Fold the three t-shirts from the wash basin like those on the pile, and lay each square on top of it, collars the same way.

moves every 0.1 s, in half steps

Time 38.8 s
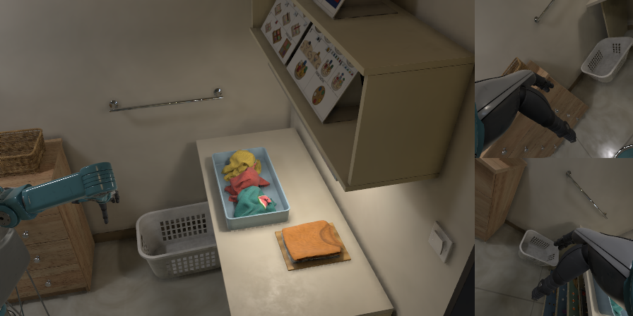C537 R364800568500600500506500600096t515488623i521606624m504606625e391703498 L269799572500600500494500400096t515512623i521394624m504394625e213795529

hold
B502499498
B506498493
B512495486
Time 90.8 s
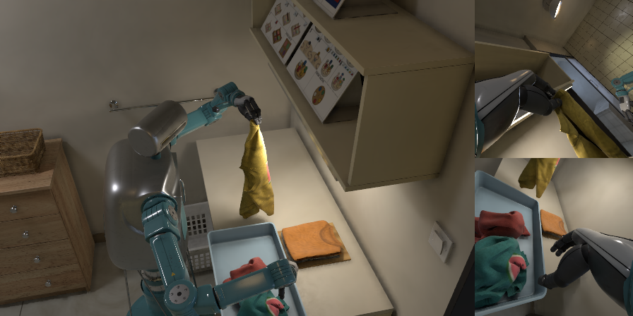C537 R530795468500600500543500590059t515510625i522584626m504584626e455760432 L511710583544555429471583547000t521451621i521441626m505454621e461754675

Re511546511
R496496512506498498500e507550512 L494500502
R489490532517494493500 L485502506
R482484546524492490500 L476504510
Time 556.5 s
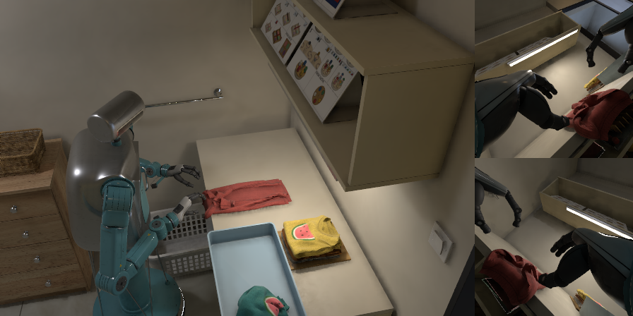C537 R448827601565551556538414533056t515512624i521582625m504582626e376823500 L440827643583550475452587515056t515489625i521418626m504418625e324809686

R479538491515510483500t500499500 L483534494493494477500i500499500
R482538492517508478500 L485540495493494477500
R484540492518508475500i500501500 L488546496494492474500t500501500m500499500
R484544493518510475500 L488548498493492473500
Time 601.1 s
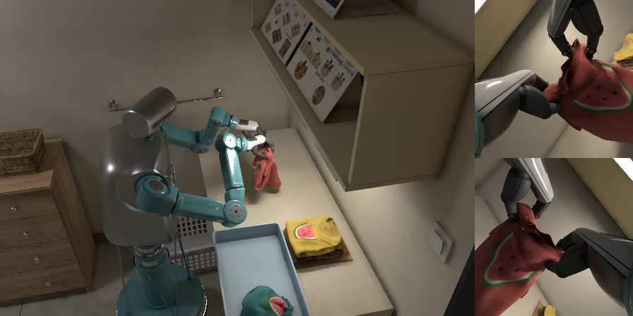C537 R523774619549587510573453549002t516542622i521558624m504559624e487784542 L517776650548587510413547515001t516458623i521442625m504442625e446801686

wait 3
R503500501 L503500501 B499500500
R507500501 L507500501 B497500500
R510498503 L512498502 B494500500
R514498503 L514498503 B492500500
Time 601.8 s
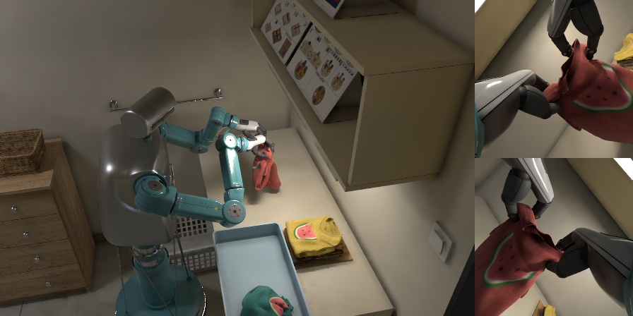C537 R523774620549587510573453549002t516542622i521558624m504559624e486784542 L518776650548587510413547515001t516458623i521442625m504442625e445801685

R517500504 L517500504 B491500500
R522500506 L521500504 B490500500
R524500506 L524500506 B488500500
R526500505 L526500507 B487500500
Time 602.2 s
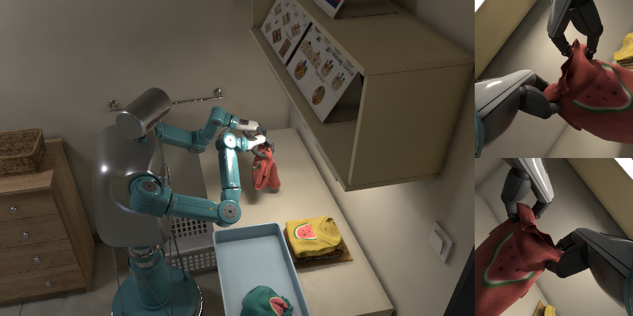C537 R523774620549587510573453549002t516542622i521558624m504559624e481783542 L517776650548587510413546515001t516458623i521442625m504442625e441800684

R526498507 L528498506 B486500499
R531500507 L531500507499498498500 B485499499
R533500506 L531500507 B485499500
R533498506 L530500505 B484500500
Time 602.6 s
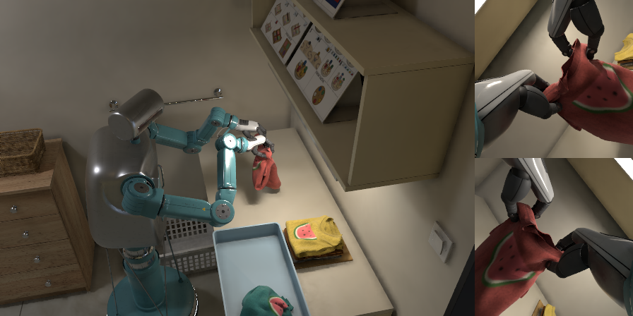C537 R523774619549587510573453549002t516542622i521558624m504559624e476782541 L517776649548587510413547514001t516458623i521442625m504442625e437799682

R532498509e505486502 L533500506 B484500500
R532500509 L532500509 B484500500
R532500504 L531500507 B485500500
R530500505 L531500507 B486500499
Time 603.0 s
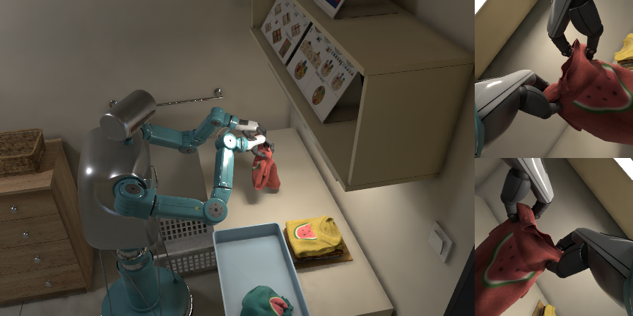C537 R523774619549587509573453549002t516542622i521558624m504559624e469780541 L517776650548587510413547514001t516458623i521442625m504442625e432797679

R526500507 L528498506 B487500500
R526500507 L526500505 B487500500
R524500506 L522500506 B488500500
R519500505 L519500505 B490500500
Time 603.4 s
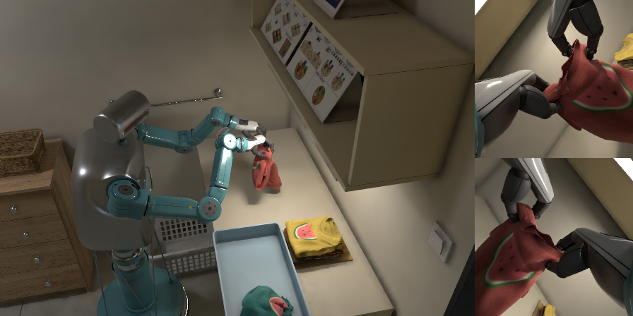C537 R523774619549587509573453549002t516542622i521558624m504559624e464778541 L517776650549587510413547514001t516458623i521442625m504442625e428795677

R517500504 L517500504 B492499500
R514500503 L514500503 B494499500
R511500500 L510500503 B495500500
L505500502
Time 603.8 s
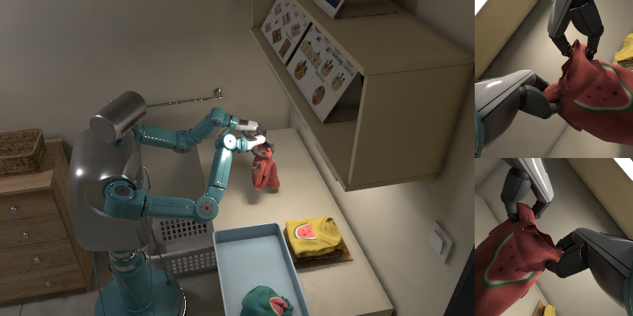C537 R523774619549587510573453549002t516542622i521558624m504559624e461778541 L517776650549587510413547514001t516458623i521442625m504442625e426793676

R501500502 L503500501
hold
R502500499
hold
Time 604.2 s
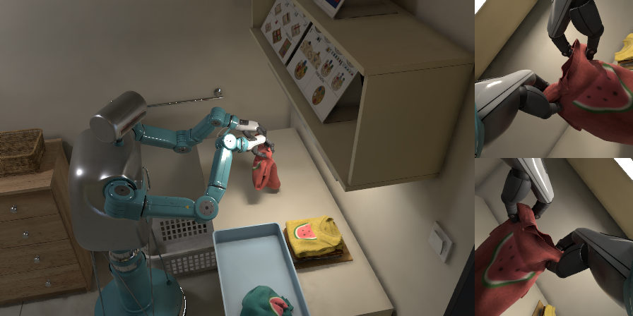C537 R523774619549587510573453549002t516542622i521558624m504559624e461778541 L518776650549587510413547514001t516458623i521442625m504442625e426793676

hold
hold
R500502500502500499500 L500504500499500498500
R494518496509496496500 L493518503493502492500
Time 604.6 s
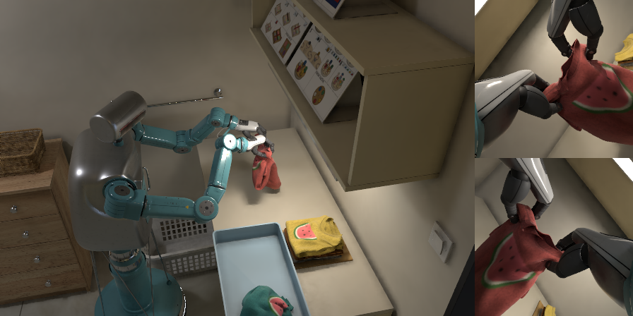C537 R523774620549586511573452549002t516542622i521558624m504559624e461778541 L517777649550586509414548514001t516458623i521442625m504442625e426794676

R489534494519492493500 L484534504488504486500
R486542493524492490500 L480542504485506480500
R484542493526492490500 L480542504483506479500
R484542493525490488500 L480542504483506479500
